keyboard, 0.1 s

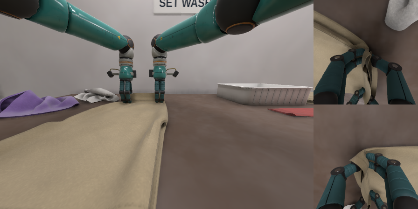R 11 104 475, -1 100 -5, 1 -5 -100, 0, tips 0 -8 142, 12 8 144, -12 8 144. L -133 106 470, 0 100 -9, 0 9 100, 2, tips 0 10 142, 12 -10 144, -12 -9 144. Base. Head 0 15. Camera 124, 0 26 97, 100 0 0

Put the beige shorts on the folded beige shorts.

R> r6 s4 i1 L> r5 s4 i1 x2
